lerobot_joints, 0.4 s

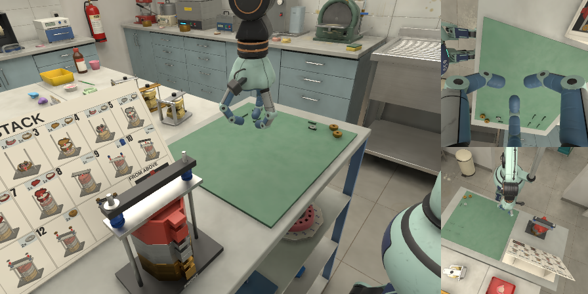R joints -22 4 110 -3 59 37, 376 147 189, 0 0 -100, 97 -24 0, 32, tips 0 -24 132, 21 12 132, -21 12 133. Torso joints 280. Base. Camera 49 588 476, 59 -61 -53, -74 -67 -5
{"j1.pos": -21.6, "j2.pos": 4.0, "j3.pos": 109.8, "j4.pos": -3.2, "j5.pos": 58.9, "j6.pos": 36.8, "grip.pos": 22, "thumb_x.pos": 0.0, "thumb_y.pos": -24.0, "thumb_z.pos": 132.4, "index_x.pos": 21.0, "index_y.pos": 11.7, "index_z.pos": 132.3, "middle_x.pos": -20.7, "middle_y.pos": 11.9, "middle_z.pos": 132.6, "t1.pos": 280.0, "forward.pos": 0.0, "left.pos": 0.0, "turn_left.pos": 0.0}

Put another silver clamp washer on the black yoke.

{"j1.pos": -8.0, "j2.pos": 3.3, "j3.pos": 115.5, "j4.pos": -1.6, "j5.pos": 53.7, "j6.pos": 34.5, "grip.pos": 23, "thumb_x.pos": 0.0, "thumb_y.pos": -23.4, "thumb_z.pos": 132.4, "index_x.pos": 21.1, "index_y.pos": 11.7, "index_z.pos": 132.3, "middle_x.pos": -20.4, "middle_y.pos": 11.3, "middle_z.pos": 132.6, "t1.pos": 280.0, "forward.pos": -0.2, "left.pos": 0.0, "turn_left.pos": 0.0}
